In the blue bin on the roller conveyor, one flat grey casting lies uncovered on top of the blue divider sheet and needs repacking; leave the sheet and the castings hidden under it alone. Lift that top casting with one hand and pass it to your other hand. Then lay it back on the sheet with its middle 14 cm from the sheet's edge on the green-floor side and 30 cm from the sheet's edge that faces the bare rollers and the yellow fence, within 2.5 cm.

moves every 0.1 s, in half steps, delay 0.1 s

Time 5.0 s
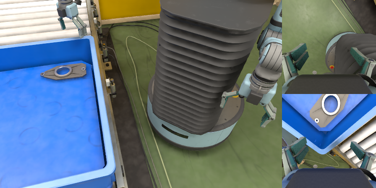C548 R416632479500600500414500552120e465543494 L584632352500600500414500552120e614593401

hold
R498500496499504502500
R494500490498508503500
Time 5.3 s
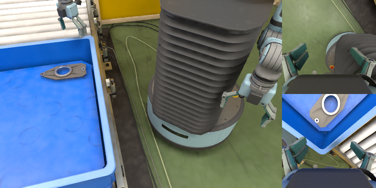C548 R416632479500600500415500552120e465543494 L584632352500600500414500552120e614593401

R489502479496516507500
R482504471491526511500
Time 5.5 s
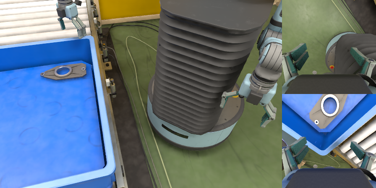C548 R416632478499600499417499555120e466544494 L584632352500600500414500552120e614593401

R478506463489532514500
R476506462489532514500
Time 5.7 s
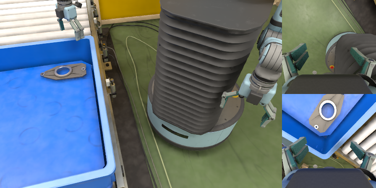C548 R414633475494600496423498564120e466544494 L584632352500600500414500552120e614593401

R477506461491532515500
R478506463490532517500
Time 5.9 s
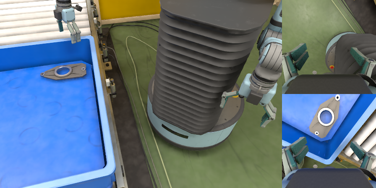C548 R411634471489599494431497572120e466546494 L584632352500600500414500552120e614593401

R478506463488532516500
R478506463489532514500
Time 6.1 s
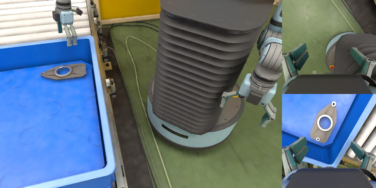C548 R409634467482598492441495580120e467548493 L584632352500600500414500552120e614593401

R479506462489532514500
R476506462490532517500
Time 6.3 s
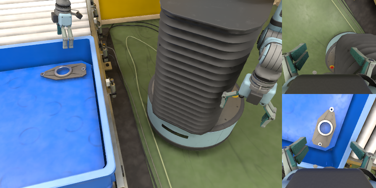C548 R407635463476597491451496587120e467550492 L584632352500600500414500552120e614593401

R478506463490532517500
R478506463491532515500
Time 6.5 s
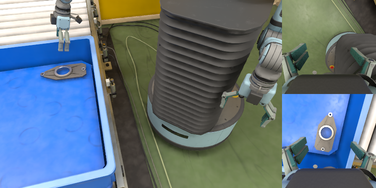C548 R404636459470595491461497592120e468553491 L584632352500600500414500552120e614593401

R480504467492528514500
R486502477494520510500
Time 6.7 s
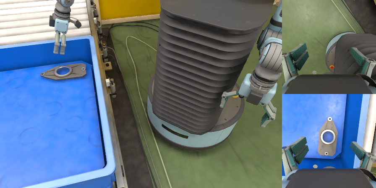C548 R402636455464593492473498596120e469557489 L584632352500600500414500552120e614593401

R492500486496510507500
R497500493498504503500
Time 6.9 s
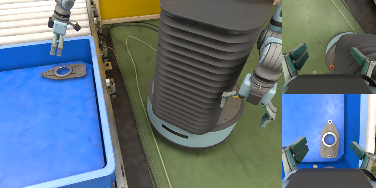C548 R401636453461592492479499598120e470559487 L584632352500600500414500552120e614593401

hold
hold
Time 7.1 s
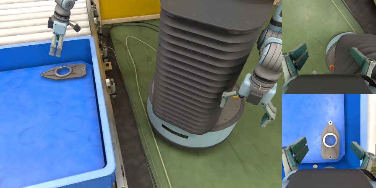C548 R401637453460591492480500598120e470560486 L584632352500600500414500552120e614593401

hold
L500502500
R500510500e499510502 L500512500e500512500
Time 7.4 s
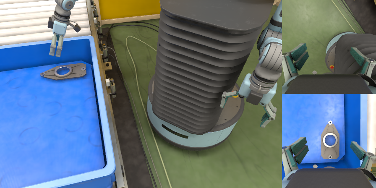C548 R401637453460591492480500598120e470560487 L584632352500600500414500552120e614593401

R500528500e499528502 L500528500e500528500
R500544500e500542500 L500542500e500542500
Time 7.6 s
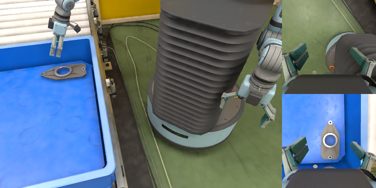C548 R401638453460591492480500598120e470560487 L584634352500600500414500552120e614593401

R500548500e501546498 L500548500e502544501
R500546500e501544498 L500544500e502542501
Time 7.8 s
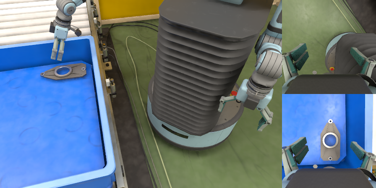C548 R401643453460591492480500598120e470565486 L584639352500600500414500552120e614598401

R500536500e498538503 L500536500e500542500
R500520500e499522506 L500520500e499530497
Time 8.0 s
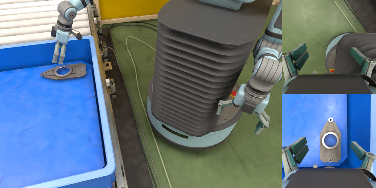C548 R401648453460591492480500598120e470570486 L584644352500600500414500552120e614602401

hold
hold
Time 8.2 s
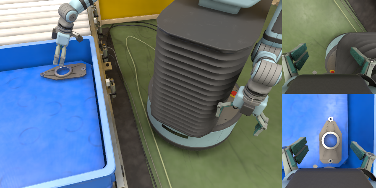C548 R401650453460591492480500598120e470573487 L584645352500600500414500552120e614606401

hold
hold
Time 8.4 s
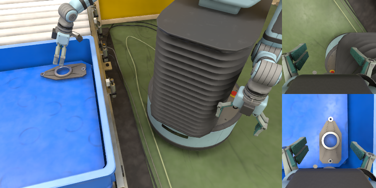C548 R401649453460591492480500598120e470573487 L584645352500600500414500552120e614606401

R502502501
R504514505
R509530508499500497500
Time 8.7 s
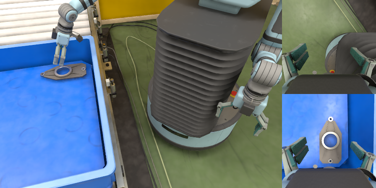C548 R401649453460591492480500598120e470573487 L584645352500600500414500552120e614606401

R512554512500500496500
R515572514500500496500
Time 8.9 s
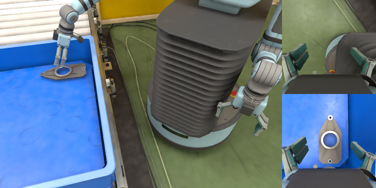C548 R401651453460592492480500598120e471574486 L584645352500600500414500552120e614606401

R513580510
R509576505
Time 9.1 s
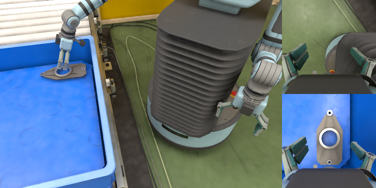C548 R403660455463593492479500598120e473579482 L584645352500600500414500552120e614606401

R503562502
R502546501
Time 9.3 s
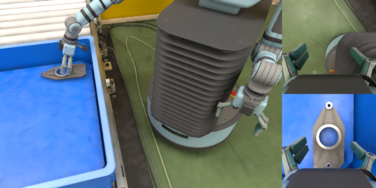C548 R404668456463593491479501598120e473583476 L584645352500600500414500552120e614606401

R500530500
R501520498
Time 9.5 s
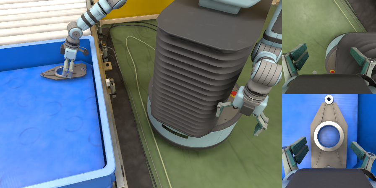C548 R404673456463593491479501598120e473585469 L584645352500600500414500552120e614606401

R500510500
R500502500501500498500
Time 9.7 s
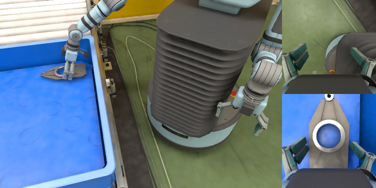C548 R404675455463592491479501598120e472585465 L584645352500600500414500552120e614606401

hold
hold
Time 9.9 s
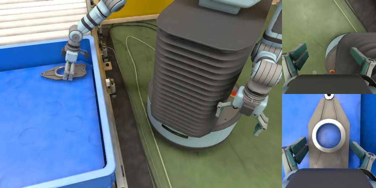C548 R404676455463593492479501598120e472585464 L584645352500600500414500552120e614606401

hold
R500500500500502500464
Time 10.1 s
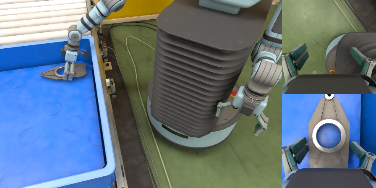C548 R404676455464593492479501598120e471584464 L584645352500600500414500552120e614606401

hold
hold
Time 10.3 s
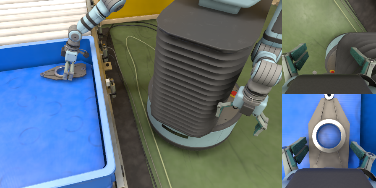C548 R404676455464593492480501598118e471584464 L584645352500600500414500552120e614606401

hold
hold
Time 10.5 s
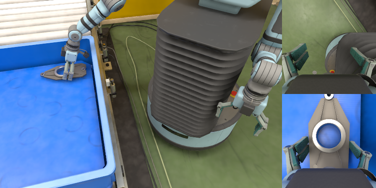C548 R404676455464593492480501598112e471584464 L584645352500600500414500552120e614606401

hold
R497486501
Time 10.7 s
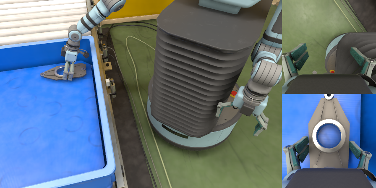C548 R404676455464593492480501598112e471584464 L584645352500600500414500552120e614606401

R498466499
R500434488
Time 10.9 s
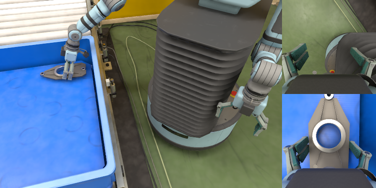C548 R404674456464593493480500598112e472585465 L584645352500600500414500552120e614606401

R504412477499500502500
R509400466
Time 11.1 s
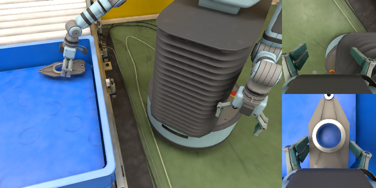C548 R404667454463593493481499598112e474584474 L584645352500600500414500552120e614606401

R511408458498502499500
R510412448
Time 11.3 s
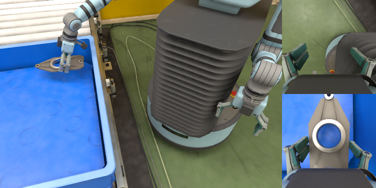C548 R405657451462592494481499598112e473580482 L584645352500600500414500552120e614606401

R512420442498502499500
R512426433498504499500
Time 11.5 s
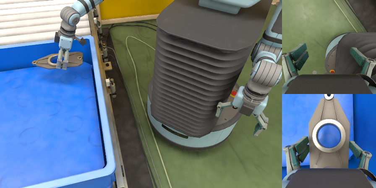C548 R406648445463593494483499598112e471575485 L584645352500600500414500552120e614606401

R513434428498506499500
R509454438
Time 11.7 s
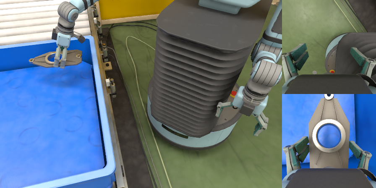C548 R408641438463593495485499599112e470574485 L584645352500600500414500552120e614606401

R509474454497502501500
R504488474
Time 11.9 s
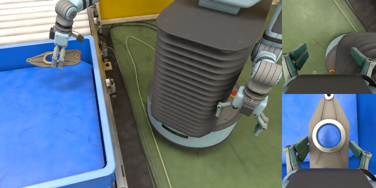C548 R409637432463593495486500599112e469575481 L584645352500600500414500552120e614606401

hold
hold
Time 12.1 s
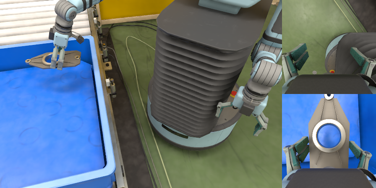C548 R409637430463593495487500599112e469576479 L584645352500600500414500552120e614606401

hold
R503494483 L496498484499500502500
R508492463500502500500 L488496465498502503500
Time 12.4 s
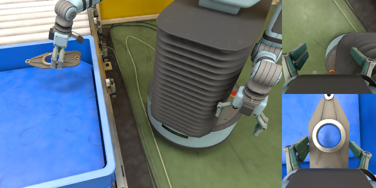C548 R409637430463593494486501599112e469576479 L584645352500600500414500552120e614606401

R517490433500504500500 L473492440493506508500
R522488408500504500500 L458490419489510514500
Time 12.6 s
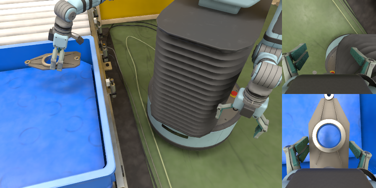C548 R410636427463593495487500599112e470579476 L583645348499600500415500552120e614606397

R529488396499504502500 L442488414488514521500
R535488395499504502500 L434486423486520524500
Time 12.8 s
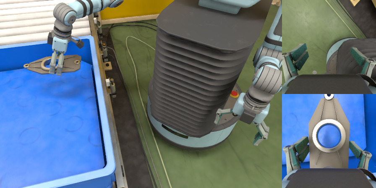C548 R412636421464593496488500599112e471584467 L580644343497600497416499554120e612605391

R537490399499504502500 L430486437485524526500
R542490399500504500500 L430486446484524527500
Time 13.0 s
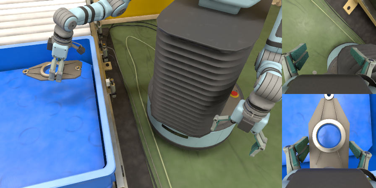C548 R416635408463593497491499600112e474588456 L572643332487599493421494561120e610604385

R547490402497504501500 L432490457484524527500
R553490404497504501500 L434490465484524527500
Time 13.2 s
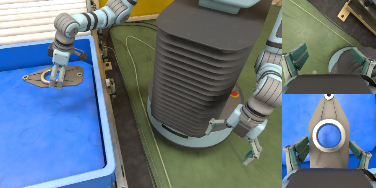C548 R420634397463593498493499600112e478590445 L565642326478597490427491568120e608603381

R555494407497504501500 L436492471484524527500
R559494409500504500500 L437492474485524528500
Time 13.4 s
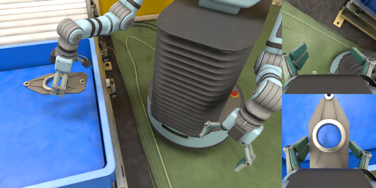C548 R425634387463593499495499600112e483591435 L558641322469594487435488575120e607603379

R562494411498504499500 L436492478486524527500
R566496416498504499500 L439492482486524527500
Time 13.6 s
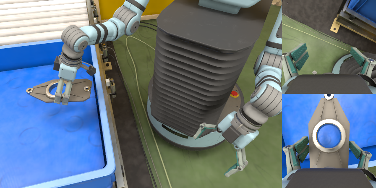C548 R431634378463593500497499600112e488590426 L551641319459590486443487581120e605602377

R570498418497504501500 L437492485486526527500
R573498420497504501500 L437494485486526527500
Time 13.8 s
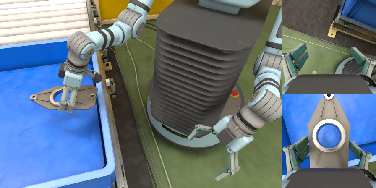C548 R438634369463593501499499600112e492589419 L545640317450586486451486586120e604601376

R576500424497504501500 L437492488486524527500
R578502428498504499500 L440492492486524527500
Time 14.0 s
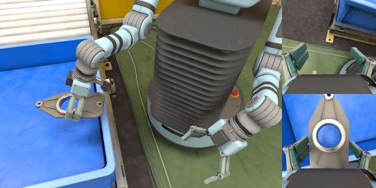C548 R446634361463593501501499600112e498586412 L538640315442580488462486591120e602600374

R583506431498504499500 L440494492486524527500
R584508434497504498500 L441494493486524527500
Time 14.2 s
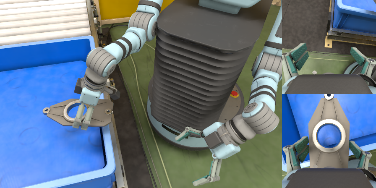C548 R454635354462593502503499600112e503583406 L531639314434574490471487595120e600599372

R585516439496504500500 L439494496486524527500
R579522449496504500500 L438494498487524525500
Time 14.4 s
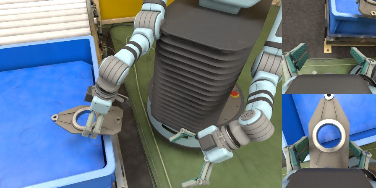C548 R463636347462593503505499600112e508580401 L525639313426567493481489598120e598597369

R552526468498502499500 L437494500487524525500
R520524486 L440496499487524522500
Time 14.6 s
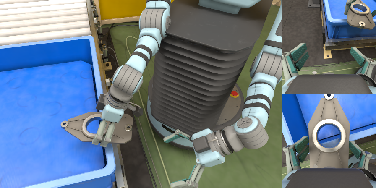C548 R471638341462592503507500600112e511576397 L519638313420560498491492599120e595594365

R501518498 L452496499489520519500
R497512501 L467496501493512512500
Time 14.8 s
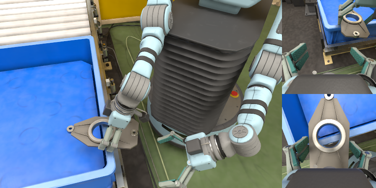C548 R474641340462593503507499600112e511572394 L512638312416553502500496600120e590590361

L486498501497504505500
L495498501
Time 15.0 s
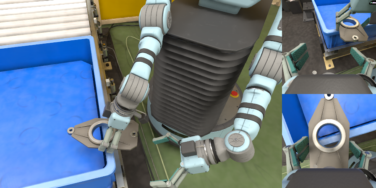C548 R474643340463593503507500600112e510571394 L509638312413550505505499600120e587586357

hold
hold
